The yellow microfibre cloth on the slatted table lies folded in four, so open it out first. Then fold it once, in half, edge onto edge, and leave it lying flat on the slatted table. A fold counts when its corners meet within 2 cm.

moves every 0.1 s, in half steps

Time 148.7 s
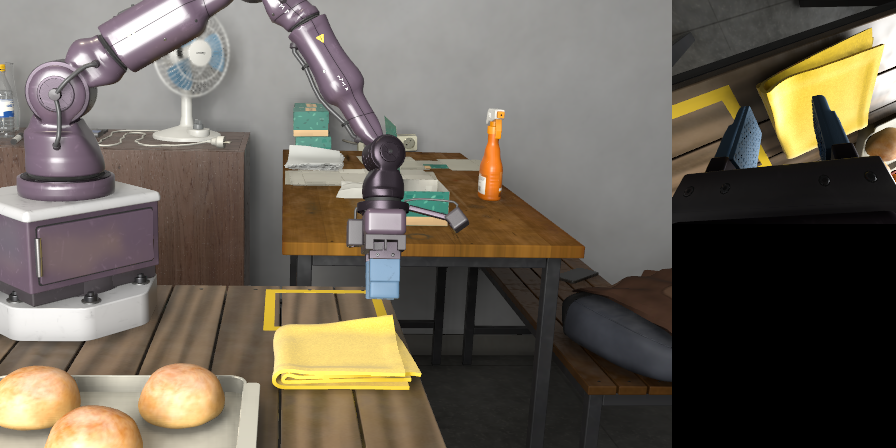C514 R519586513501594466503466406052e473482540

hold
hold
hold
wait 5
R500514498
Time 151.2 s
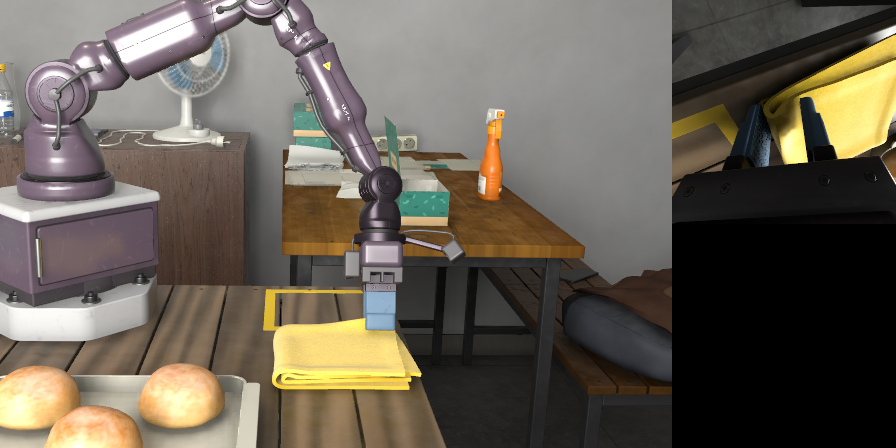C514 R519597512502594466503466406032e477489540

R500500500500500500495
hold
R500500500500500500497
hold
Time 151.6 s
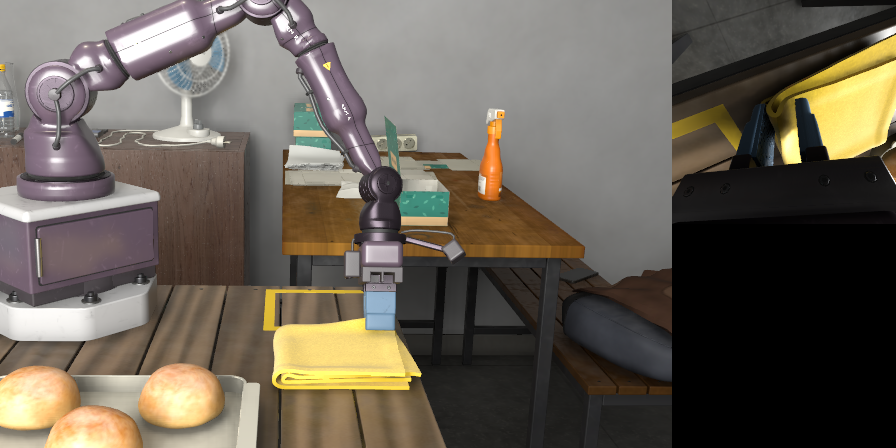C514 R519597512502594466503466406024e477489540

R500500500500500500495
hold
R500502500500500500495
hold
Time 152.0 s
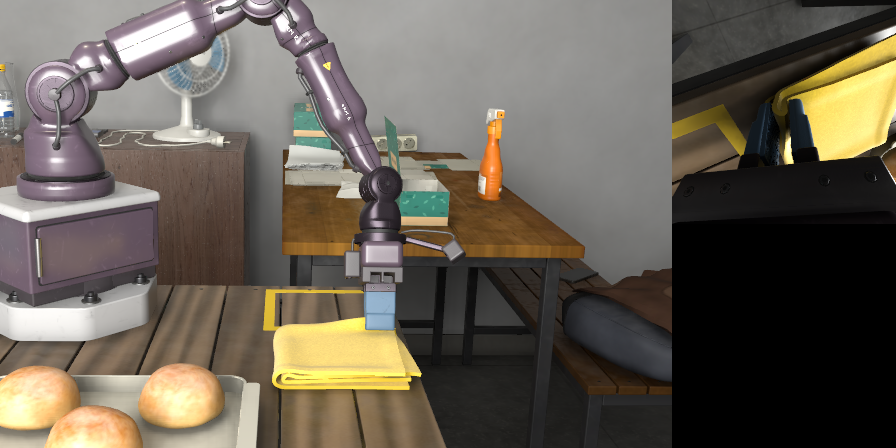C514 R519597512502594466503466406014e477489540

R500500500500500500495
hold
R500500500500500500497
hold
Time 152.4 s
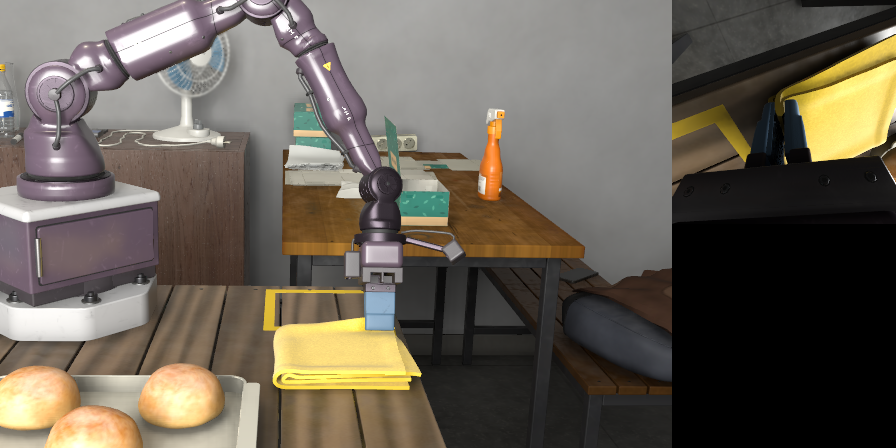C514 R519597512501594466503466406006e477489540

hold
hold
R500500500500500500497
R500500500500500500504
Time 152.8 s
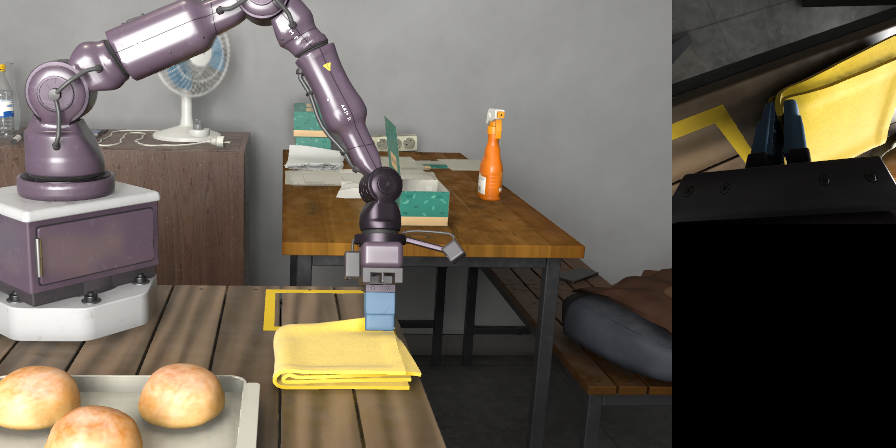C514 R519597512502594466503466406005e477489540

R498496500
R492474502
R488448501
R485436499
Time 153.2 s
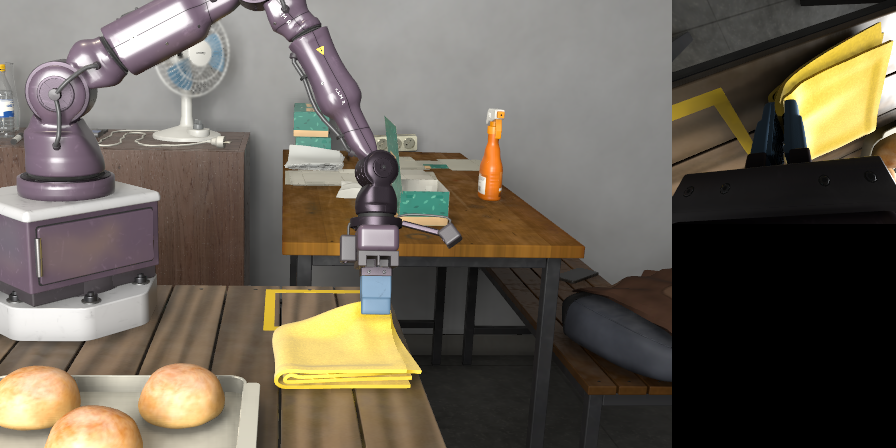C514 R517590512502594466503466406005e474485540

R483440498
R489462498
hold
hold
hold
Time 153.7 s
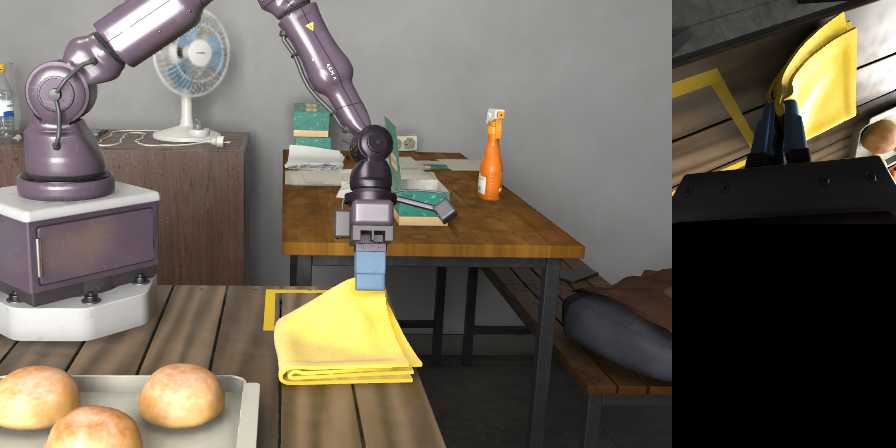C514 R515583512501594466503466406005e470478539

hold
hold
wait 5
R500498500498500500500
hold
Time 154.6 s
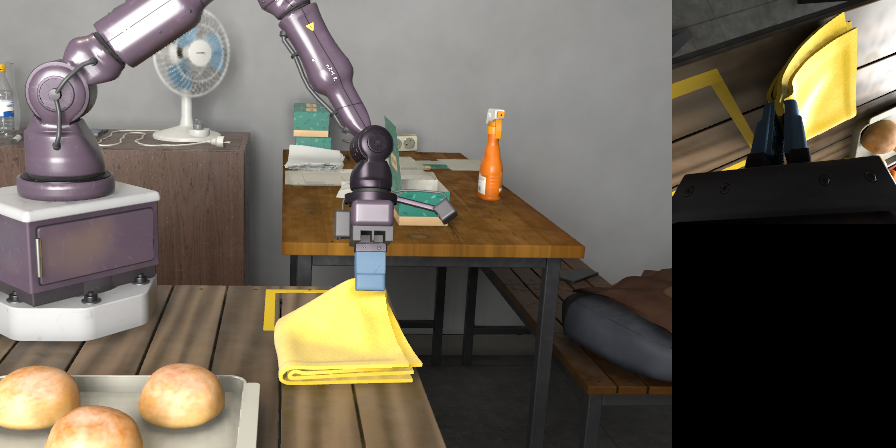C514 R515583512501594466503466406005e470478540

R492494500497514495500
R475480499492540481500
R463468500487562470500e470472540
R459466499484570467500e467470528
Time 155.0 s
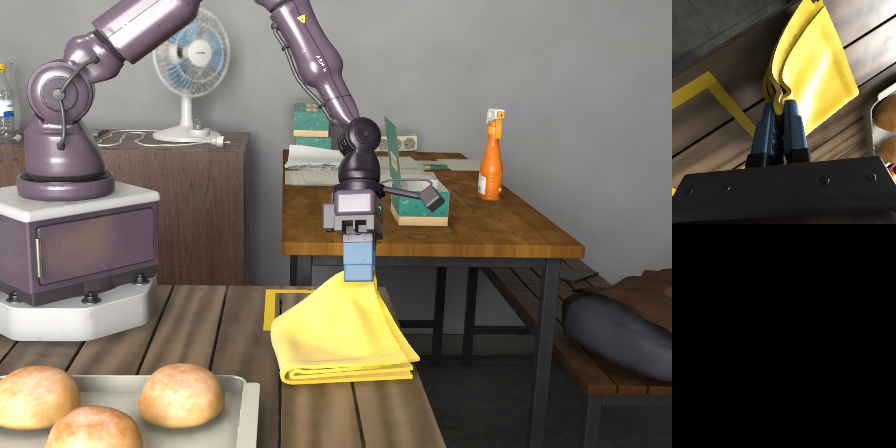C514 R511579512503592460475462411005e466475545

R458470497484572467500e471474519
R454474498487574468500e474476512
R451478499489574470500e478478501
R449482499491574471500e480478486
